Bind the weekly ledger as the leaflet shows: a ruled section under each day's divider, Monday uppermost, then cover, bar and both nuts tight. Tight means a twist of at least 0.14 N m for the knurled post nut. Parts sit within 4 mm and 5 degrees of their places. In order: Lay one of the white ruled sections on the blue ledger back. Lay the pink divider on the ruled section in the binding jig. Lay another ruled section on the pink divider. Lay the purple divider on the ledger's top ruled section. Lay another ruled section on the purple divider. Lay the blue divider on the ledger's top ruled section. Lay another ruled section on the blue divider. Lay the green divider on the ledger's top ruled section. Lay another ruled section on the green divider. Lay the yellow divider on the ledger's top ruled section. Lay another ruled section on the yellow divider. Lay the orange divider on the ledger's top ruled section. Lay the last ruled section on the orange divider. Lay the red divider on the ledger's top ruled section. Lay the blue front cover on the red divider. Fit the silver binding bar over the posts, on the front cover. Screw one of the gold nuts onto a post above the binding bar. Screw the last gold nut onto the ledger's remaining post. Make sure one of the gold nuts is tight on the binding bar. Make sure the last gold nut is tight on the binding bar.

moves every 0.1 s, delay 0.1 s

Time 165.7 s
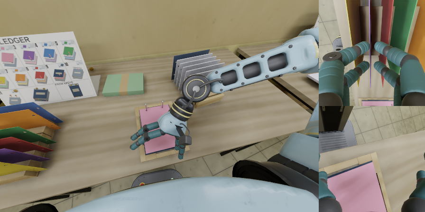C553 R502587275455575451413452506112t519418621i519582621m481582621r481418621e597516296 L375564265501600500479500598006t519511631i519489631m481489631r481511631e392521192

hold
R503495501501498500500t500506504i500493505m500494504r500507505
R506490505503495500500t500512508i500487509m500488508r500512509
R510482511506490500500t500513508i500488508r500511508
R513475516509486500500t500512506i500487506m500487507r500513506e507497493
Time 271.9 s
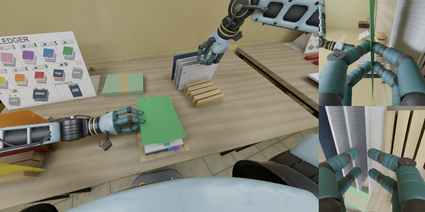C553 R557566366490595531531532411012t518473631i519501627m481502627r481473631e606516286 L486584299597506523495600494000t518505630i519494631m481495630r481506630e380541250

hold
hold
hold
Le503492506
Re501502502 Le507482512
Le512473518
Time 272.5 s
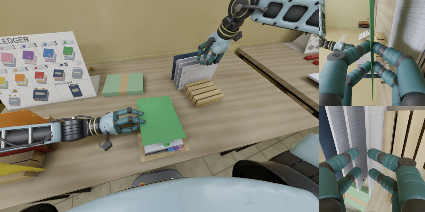C553 R557566366490595531531532411012t518473631i519501627m481502627r481473631e607516286 L486585300597506523495600494000t518505630i519494631m481495630r481506630e381539251

Le517467522
Le522464524
Le519471519
hold
hold
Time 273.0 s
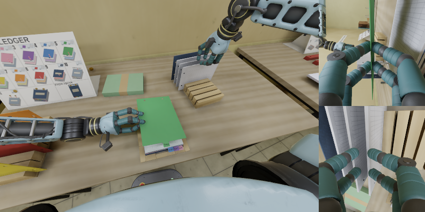C553 R557566366490595531531532411012t518473631i519501627m481502627r481473631e607517286 L486585299597506523495600494000t518505630i519494631m481495630r481506630e387527258

hold
hold
hold
L500504499501500499500
L499508499502500498500
L499511499503501497500
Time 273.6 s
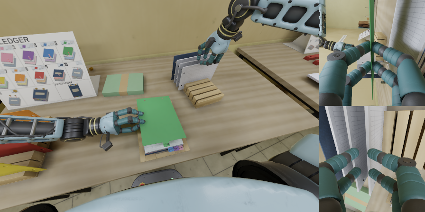C553 R557566366490595531531532411012t518473631i519501627m481502627r481473631e607517286 L486586300597505523496600495000t518505630i519494631m481495630r481506630e387528259

L499510499503501496500
L500507499t500480488
L500504499
hold
hold
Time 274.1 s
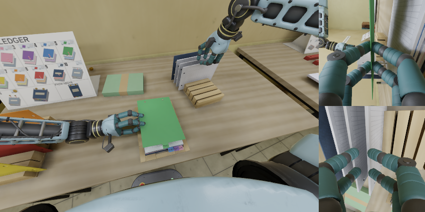C553 R557566366490595531531532411012t518473631i519501627m481502627r481473631e607517286 L486588300598501522499600497000t518505630i519494631m481495630r481506630e388532262

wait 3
L501500498
L501501498
L501502499
L500504499
L500506500
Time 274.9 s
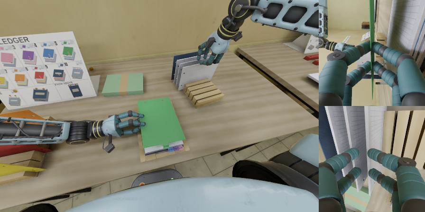C553 R557566366490595531531532411012t518473631i519501627m481502627r481473631e607517286 L486589299597501522499600497000t518505630i519494631m481495630r481506630e388532262

L500506499
L501505499
L501504499
hold
hold
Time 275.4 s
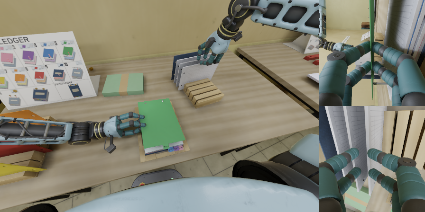C553 R557566366490595531531532411012t518473631i519501627m481502627r481473631e607517286 L486591300597501522499600497000t518505630i519494631m481495630r481506630e388534263

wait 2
L500500499499500500500
L500500499498500500500
L499499499497501501500
L499499499497501502500
L499499500496501502500
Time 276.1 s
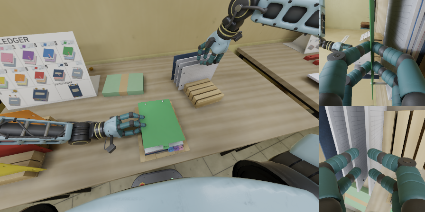C553 R557566366490595531531532411012t518473631i519501627m481502627r481473631e607517286 L486591300598503522498600495000t518505630i519494631m481495630r481506630e388533263

L500499500496500502500
L500499500496500502500
L500499499496500503500
L499500499
L499500500i500535473
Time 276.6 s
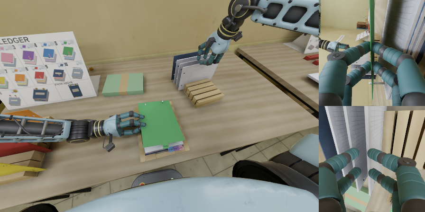C553 R557566366490595531531532411012t518473631i519501627m481502627r481473631e607517286 L486591300597507521495599489000t518505630i519494631m481495630r481506630e389530263

L499500500499500501500
hold
hold
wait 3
L500500499499500502500t500490495i500520489m500518490r500482490
L500500498499501505500t500501500i500501500m500499500r500499500
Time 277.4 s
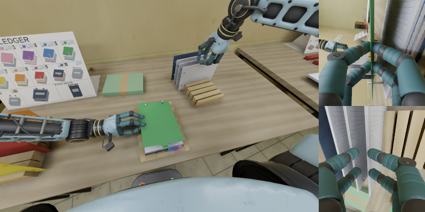C553 R557566366490595531531532411012t518473631i519501627m481502627r481473631e607517287 L486592300597508521494599488000t518505630i519494631m481495630r481506630e389530263

L500501498498501509500t500502500i500498500m500498500r500502500
L500501497498501512500t500503500i500496500m500497500r500504500
L500502496497501514500t500506500i500494500m500495500r500507500
L500502495497501515500t500506500i500494500m500494500e505480494
L500501494497502515500t500505500i500496500m500496500e504481492
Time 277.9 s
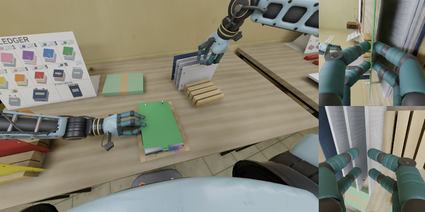C553 R557566366490595531531532411012t518473631i519501627m481502627r481473631e607517286 L486592299596522519481597485007t518511631i519489631m481489631r481511630e391522261

L499501494497503515500e505482492
L498501494497503515500e507481493
L498501494497503514500t500499500
L498500493498503512500e510480497
L497500492499504509500
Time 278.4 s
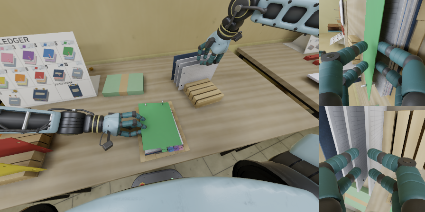C553 R557566366490595531531532411012t518473631i519501627m481502627r481473631e607517286 L486594297590542515461590483013t518515631i519486631m481486631r481514631e394515259

L496500491499505507500e508486497
L494500490499505505500
L493499490499505505500
L492498491499506504500e507488495
L489498492500507503500
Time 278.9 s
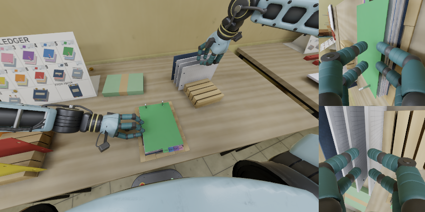C553 R557566366490595531531532411012t518473631i519501627m481502627r481473631e607517286 L483594294586550509452586484012t518514631i519486631m481486631r481514631e397509257

L487498494500508503500
L487498495500507502500e503494497
L489498496500506502500
L493499497
hold
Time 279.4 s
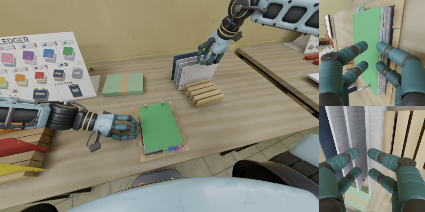C553 R557566366490595531531532411012t518473631i519501627m481502627r481473631e607517286 L479593292585553501448585489012t518514631i519486631m481486631r481514631e398507255

hold
hold
L499496500501502501500t500498500i500502500m500502500r500497500e500499498
L497491501502504502500t500495498i500508497m500508497r500493498
L494481504505509505500t500498500i500502500m500502500r500498500e507487491
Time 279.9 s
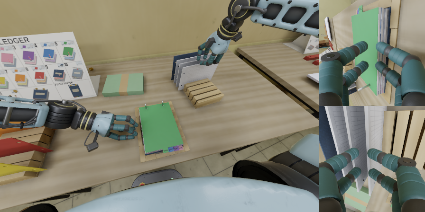C553 R557566366490595531531532411012t518473631i519501627m481502627r481473631e607517286 L478592292584554499447584491008t518512630i519488631m481489630r481512630e398506254

L492474505507513508500t500494498i500510496m500509496r500491496e512481487
L490467507509516510500t500502501i500498501m500498501r500502501e511481484
L489465508510518511500t500496499i500507498m500507498r500493498e509484484
L488463509510518511500t500503501i500495502m500496502r500504502e505489486
L487464508510519512500t500502501e501494488
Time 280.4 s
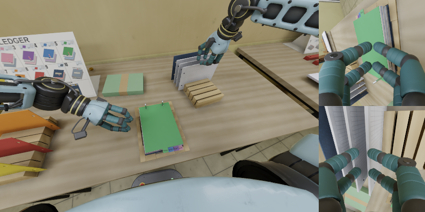C553 R557566366490595531531532411012t518473631i519501627m481502627r481473631e607517286 L474581295576564489437577512000t518509630i519493629m481493629r481508629e402499248

L483466505510519512500e498497488
L479469500511519512500e494500486
L472474493510519511500e487505481
L466477486510519511500e481511478
L461480482510519511500e475518475
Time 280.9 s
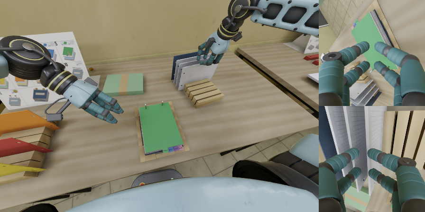C553 R557566366490595531531532411012t518473631i519501627m481502627r481473631e607517286 L465569294561577482432562539007t518511631i519488631m481489631r481511631e398500241

L458482479510519512500
L458484477510519512500e481515472
L458485476510519512500
L459485476510520512500
L459485476510520512500
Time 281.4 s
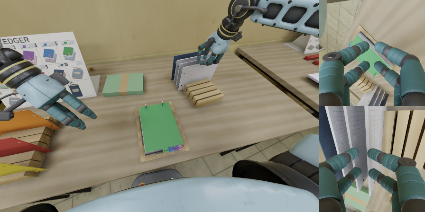C553 R557566366490595531531532411012t518473631i519501627m481502627r481473631e607517287 L448563286543588481437544564007t518511631i519488631m481489631r481511631e391506229

L459484476510520513500
L459483476510520513500e493513470
L459482476510520513500
L458483476509519512500
L455486476509518512500e490526474
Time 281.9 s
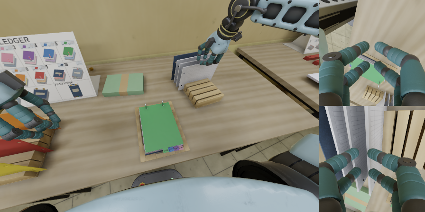C553 R557566366490595531531532411012t518473631i519501627m481502627r481473631e607517287 L430556278524596487450524584007t518511631i519488631m481489631r481511631e386513216

L452490475508517511500e493526471
L447496475506515509500e500519464
L443501474505513508500e512508456
L439504473504511507500e524495450
L436506472504510507500e532488450
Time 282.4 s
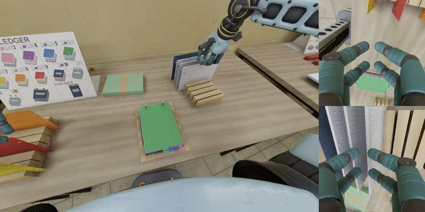C553 R557566366490595531531532411012t518473631i519501627m481502627r481473631e607517287 L409554269511599494466510593007t518511631i519488631m481489631r481511631e387520201

L435506471504509506500
L436507471504509506500
L441509473504508506500
L448513476503507506500
L461518482502506505500
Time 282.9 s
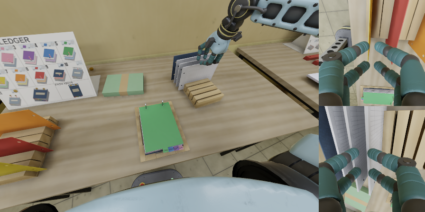C553 R557566366490595531531532411012t518473631i519501627m481502627r481473631e607517287 L384557259503600499475502597007t518511631i519488631m481489631r481511631e395522187

L475522487
L487521493
L495517496
L499511498
hold
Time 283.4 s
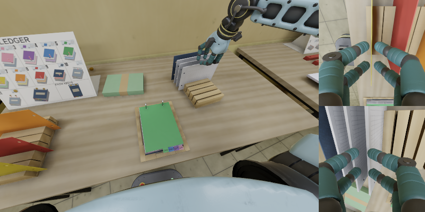C553 R557566366490595531531532411012t518473631i519501627m481502627r481473631e607517287 L377564256501600500479501598007t518511631i519488631m481489631r481511631e397524184

hold
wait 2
R501503499
R502507498
R502514498
R502518498
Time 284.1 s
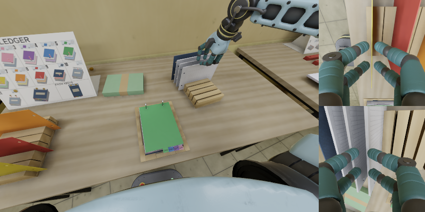C553 R557568366490595531531532411012t518473631i519501627m481502627r481473631e607518287 L377565256500600500479501598007t518511631i519488631m481489631r481511631e397524184

R501518499
R501516499
hold
R501505499
hold
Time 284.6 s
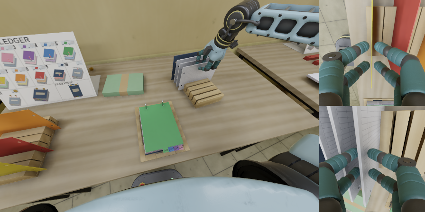C553 R557574366490595531531532411012t518473631i519501627m481502627r481473631e608519287 L377565256500600499479501598007t518511631i519488631m481489631r481511631e397524184

hold
hold
Rt500513500i500496496m500495496r500507501
Rt500514500r500508500
Rt500514499m500496497r500509500
Rt501515498i500497498m500497498r500510499
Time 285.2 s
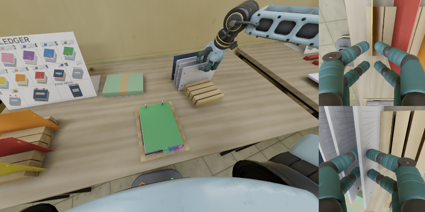C553 R557574366490595531531532411000t518482632i519499624m481499624r481479632e608519287 L377565256500600500479501598007t518511631i519488631m481489631r481511631e397524184

Rt501516497i500495496m500495497r500510499
Rt501516496i500492494m500493495r500510498 L501499499
Ri500490493m500490494r500511498
Ri500488492m500488492
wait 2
R501498498
R500494499
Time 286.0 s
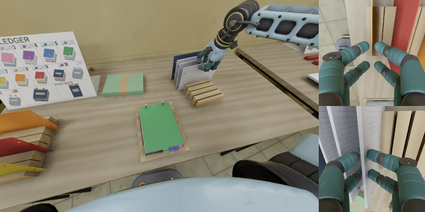C553 R557574366490594531531533411000t519486634i519499624m481499624r481485633e608519287 L377565256500600499479501598007t518511631i519488631m481489631r481511631e397523184

R500484499
R500474499 L501499499501500500500
R500463499
R500458498
R499458497498502501500 L500500499
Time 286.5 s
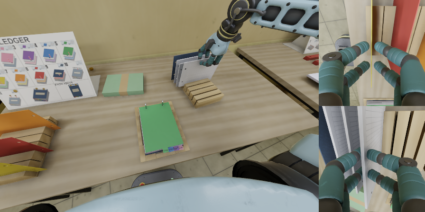C553 R557564366490595531531533411000t519486634i519499624m481499624r481485633e606516286 L377565256500600500479500598007t518511631i519488631m481489631r481511631e397524184

R497462493496504502500
R493472487493507503500i500496499m500498499
R491482481490509505500i500494497m500497498
R488491477488511506500i500491496m500495497e497498501
R487497474486512508500m500492496
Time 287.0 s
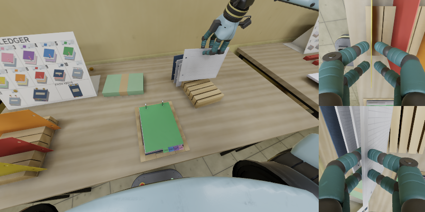C553 R554554361488597523521525406000t519488633i519501625m481500624r481485633e604512286 L377565257501600500479500598007t518511631i519488631m481489631r481511631e397524184

R486501473485513508500i500490495m500490495
R486502473485513508500i500489494
R485502472484513508500
R486502472485513509500
R487502472484513509500
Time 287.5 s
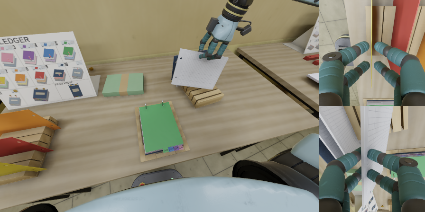C553 R548554351480598506502507400000t519487633i519500625m481498624r481484633e604512286 L377565257501600500479500598007t518511631i519488631m481489631r481511631e397524184

R488502473485513509500
R488503475485513509500
R487505477485513509500
R487507479484513509500
R487508481484513509500
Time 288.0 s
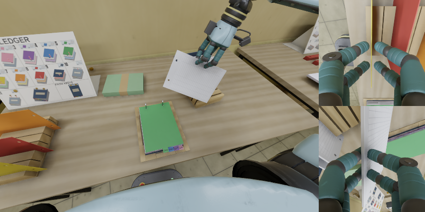C553 R543556341468594492485486402000t519487633i519500625m481498624r481484633e606514285 L377565257501600500479500598007t518511631i519488631m481489631r481511631e397524184

R487509482484513508500
R487509482485513508500
R487510482485513508500
R487510482485513509500
R487510481485513509500
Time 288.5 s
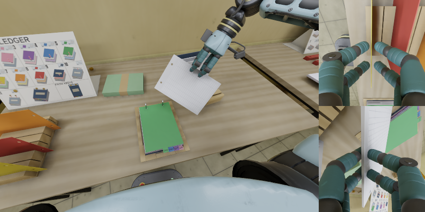C553 R537560334455587480470464411000t519487633i519500625m481498624r481484633e609517284 L377565257501600500479500598007t518511631i519488631m481489631r481511631e397524184

R487509481485513509500
R486509481485513509500
R486509481485513509500e511516497
R486509482485513509500
R487509481485513509500
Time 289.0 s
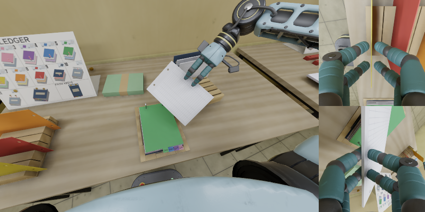C553 R531564327441576473461444427000t519487633i519501625m481498624r481484633e613522283 L377565257501600500479500598007t518511631i519488631m481489631r481511631e397524184

R488509481485513509500
R488509481485513508500
R487509481485513508500
R487510481485513508500
R487509482485513509500
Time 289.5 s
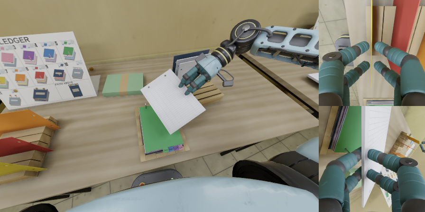C553 R525568320428563470457426448000t519487633i519501625m481498624r481484633e617528280 L377565257501600500479500598007t518511631i519488631m481489631r481511631e397524184

R487509482485513509500
R488511482486512509500
R490514482486512508500
R492519483488511507500
R493523485488510507500
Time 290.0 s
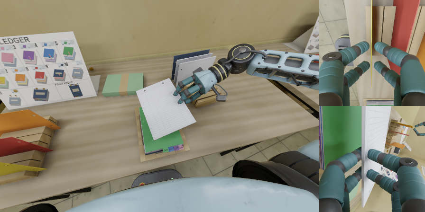C553 R520573313417548473459413471000t519487633i519501625m481498624r481484633e622536276 L377565257501600500479500598007t518511631i519488631m481489631r481511631e397524184

R493524485490509506500
R494524486490508506500
R496520488492507504500
R497515491494505503500
R499509495497503502500
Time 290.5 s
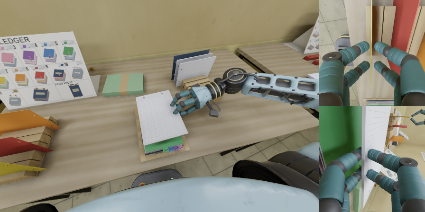C553 R518582308411539477463408487000t519487633i519501625m481498624r481484633e624542273 L377565257501600500479500598007t518511631i519488631m481489631r481511631e397524184

hold
hold
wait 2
R501504499
R501509499500500501500
R502513499499500501500
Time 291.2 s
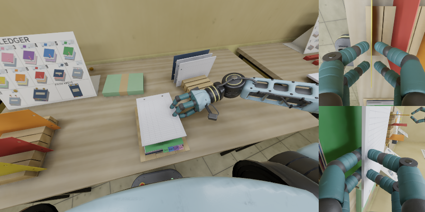C553 R518583308410538478464408488000t519487633i519501625m481498624r481484633e624543273 L377565257501600500479500598007t518511631i519488631m481489631r481511631e397524184

R502513498
R502510498
hold
hold
hold
